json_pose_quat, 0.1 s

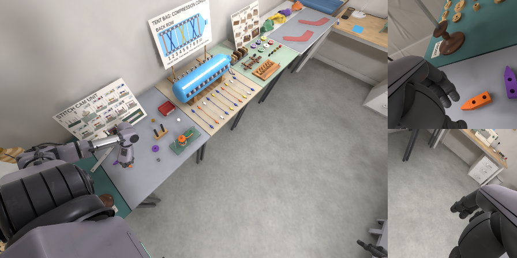R 455 -425 329, 0 0 -100, 100 0 0, 96, tips 15 -12 123, 26 105 124, 5 106 125, -16 106 122, -40 102 103. L 103 492 66, 0 0 -100, 88 48 0, 28, tips 15 -26 124, 22 -69 125, 5 -68 125, -11 -40 66, -27 -38 59. Base. Head 45 62. Camera 205 45 916, 33 33 -88, 71 -71 0
{"right": {"position": [0.455, -0.425, 0.329], "rotation": [0.000, -0.707, -0.707, 0.000], "gripper": 0.096, "thumb": [0.015, -0.012, 0.123], "index": [0.026, 0.105, 0.124], "middle": [0.005, 0.106, 0.125], "ring": [-0.016, 0.106, 0.122], "little": [-0.040, 0.102, 0.103]}, "left": {"position": [0.103, 0.492, 0.066], "rotation": [0.001, 0.508, 0.861, 0.002], "gripper": 0.028, "thumb": [0.015, -0.026, 0.124], "index": [0.022, -0.069, 0.125], "middle": [0.005, -0.068, 0.125], "ring": [-0.011, -0.040, 0.066], "little": [-0.027, -0.038, 0.059]}, "base": [0.000, 0.000, 0.000], "head": [0.786, 1.083]}

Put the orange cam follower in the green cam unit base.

{"left": {"position": [0.076, 0.502, 0.055], "rotation": [-0.001, 0.553, 0.833, 0.002], "gripper": 0.029, "thumb": [0.015, -0.025, 0.124], "index": [0.023, -0.069, 0.125], "little": [-0.027, -0.038, 0.060]}, "head": [0.788, 1.080]}
